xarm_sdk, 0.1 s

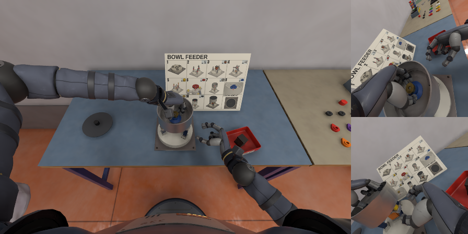R 434 -113 124, 47 82 -31, 87 -50 -1, 46, tips 15 17 124, 24 77 126, 6 77 125, -10 40 66, -21 39 59. L 498 1 163, 0 1 -100, -60 80 1, 33, tips 15 -23 124, 24 -71 126, 6 -71 125, -10 -41 65, -21 -39 60. Base. Head 0 55. Camera 122 0 680, 57 0 -82, 0 -100 0
right.set_servo_cartesian([434.4, -112.8, 123.6, -178.6, -71.7, 58.8])
right.set_gripper_position(405)
right.move_thumb(14.7, 16.6, 124.2)
right.move_index(23.8, 77.3, 125.7)
right.move_middle(6.4, 77.3, 125.2)
right.move_ring(-9.7, 40.1, 66.0)
right.move_little(-21.5, 38.8, 59.4)
left.set_servo_cartesian([497.8, 1.4, 163.3, 179.6, 0.2, -143.4])
left.set_gripper_position(293)
left.move_thumb(14.9, -22.7, 124.3)
left.move_index(23.7, -70.7, 125.6)
left.move_middle(5.8, -70.9, 125.1)
left.move_ring(-9.8, -40.6, 65.5)
left.move_little(-21.5, -39.3, 59.6)
base.move(0.0, 0.0, 0.0)
head.move(-0.1, 54.9)

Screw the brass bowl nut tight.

right.set_servo_cartesian([434.2, -112.6, 123.5, -178.5, -71.7, 58.7])
right.set_gripper_position(403)
right.move_thumb(14.7, 16.7, 124.2)
right.move_middle(6.5, 76.9, 125.2)
right.move_ring(-9.8, 40.1, 65.2)
right.move_little(-21.3, 38.7, 59.5)
left.set_servo_cartesian([500.2, 1.1, 163.1, 179.8, 0.3, -122.5])
left.set_gripper_position(295)
left.move_thumb(15.1, -23.0, 124.3)
left.move_index(23.7, -70.2, 125.5)
left.move_middle(5.8, -70.5, 125.1)
left.move_ring(-9.9, -40.7, 65.4)
left.move_little(-21.1, -39.4, 59.1)
base.move(-0.1, 0.0, 0.0)
